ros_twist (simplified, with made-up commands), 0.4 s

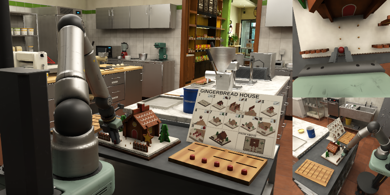R 500 182 42, 34 -3 -94, -11 -99 0, 21. Base. Camera -562 -598 525, 85 49 -20, 50 -87 1

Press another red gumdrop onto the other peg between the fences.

twist: {linear: {x: -0.002, y: -0.001, z: 0.005}, angular: {x: 0.00, y: 0.00, z: 0.00}}
gripper: {position: 0.033}
cmd_vel: {linear: {x: 0.000, y: 0.000}, angular: {z: 0.000}}
